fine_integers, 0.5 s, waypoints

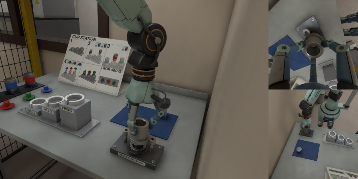R 367 -259 952, 0 0 -100, -43 90 0, 47, tips 0 -31 146, 29 17 146, -25 15 146. Camera -54 -390 1259, 86 32 -40, 36 -93 5
36703,-25898,95221,6956,-30611,16,4660,0,-3139,14615,2850,1652,14592,-2545,1506,14616

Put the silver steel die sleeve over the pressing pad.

36656,-25851,94405,6970,-30611,31,3167,0,-647,13561,-30,-163,12997,280,-261,13013
